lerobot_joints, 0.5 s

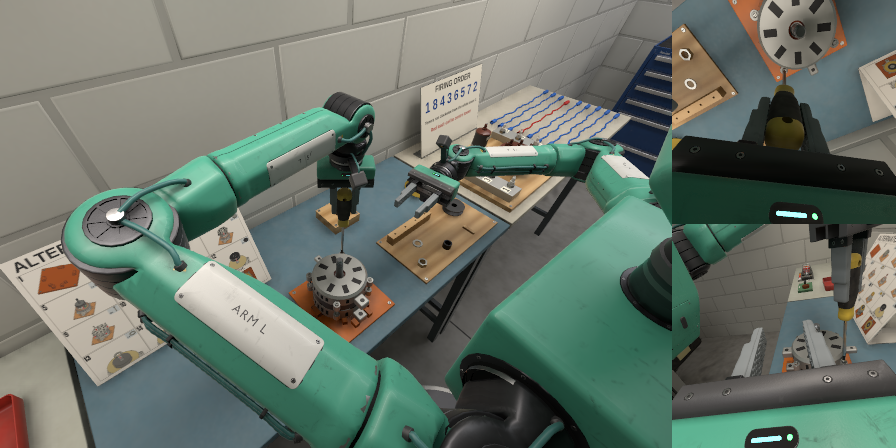R joints 67 58 -75 121 -20 41 96, 435 -64 238, -21 98 -5, 98 21 0, 42. L joints 108 28 -93 107 -74 90 -135, 514 58 240, 1 0 -100, 56 83 1, 31. Torso joints 636. Base. Camera 112 369 700, 57 -41 -71, -58 -82 1
{"right_j1.pos": 67.0, "right_j2.pos": 58.4, "right_j3.pos": -75.3, "right_j4.pos": 121.3, "right_j5.pos": -19.7, "right_j6.pos": 41.3, "right_j7.pos": 96.4, "right_grip.pos": 39, "left_j1.pos": 108.5, "left_j2.pos": 27.6, "left_j3.pos": -93.5, "left_j4.pos": 106.7, "left_j5.pos": -73.6, "left_j6.pos": 90.1, "left_j7.pos": -135.5, "left_grip.pos": 29, "t1.pos": 635.9, "forward.pos": 0.0, "left.pos": 0.0, "turn_left.pos": 0.0}

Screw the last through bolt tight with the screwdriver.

{"right_j1.pos": 67.0, "right_j2.pos": 58.4, "right_j3.pos": -75.3, "right_j4.pos": 121.3, "right_j5.pos": -19.7, "right_j6.pos": 41.3, "right_j7.pos": 96.3, "right_grip.pos": 39, "left_j1.pos": 112.8, "left_j2.pos": 26.7, "left_j3.pos": -98.0, "left_j4.pos": 106.4, "left_j5.pos": -71.1, "left_j6.pos": 87.6, "left_j7.pos": -87.1, "left_grip.pos": 0, "t1.pos": 636.4, "forward.pos": 0.0, "left.pos": -0.1, "turn_left.pos": 0.0}
